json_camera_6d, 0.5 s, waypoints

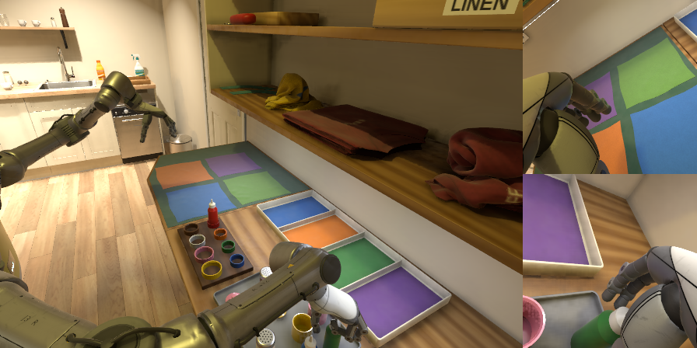R 168 362 665, -2 89 46, 98 11 -17, 60, tips 12 13 134, 26 89 136, 7 88 136, -11 43 71. L -405 -146 1127, -2 89 46, -78 27 -56, 104, tips 9 10 133, 25 -112 135, 7 -113 135, -11 -113 131. Base. Camera 699, 2 -89 -46
{"right": {"position": [0.168, 0.362, 0.665], "rotation": [0.195, -0.447, 0.873, 0.981, 0.106, -0.165], "gripper": 0.060, "thumb": [0.012, 0.013, 0.134], "index": [0.026, 0.089, 0.136], "middle": [0.007, 0.088, 0.136], "ring": [-0.011, 0.043, 0.071]}, "left": {"position": [-0.405, -0.146, 1.127], "rotation": [0.625, 0.370, -0.687, -0.780, 0.273, -0.563], "gripper": 0.104, "thumb": [0.009, 0.010, 0.133], "index": [0.025, -0.112, 0.135], "middle": [0.007, -0.113, 0.135], "ring": [-0.011, -0.113, 0.131]}, "base": [0.000, 0.000, 0.000]}

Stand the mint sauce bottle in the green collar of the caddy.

{"right": {"position": [0.169, 0.363, 0.662], "rotation": [0.195, -0.447, 0.873, 0.981, 0.106, -0.165], "gripper": 0.047, "thumb": [0.014, 0.019, 0.134], "index": [0.026, 0.082, 0.136], "middle": [0.007, 0.080, 0.136], "ring": [-0.011, 0.043, 0.071]}, "left": {"position": [-0.405, -0.146, 1.127], "rotation": [0.625, 0.368, -0.688, -0.780, 0.273, -0.563], "gripper": 0.104, "thumb": [0.009, 0.010, 0.133], "index": [0.025, -0.112, 0.135], "middle": [0.007, -0.113, 0.135], "ring": [-0.011, -0.113, 0.131]}, "base": [0.000, 0.000, 0.000]}
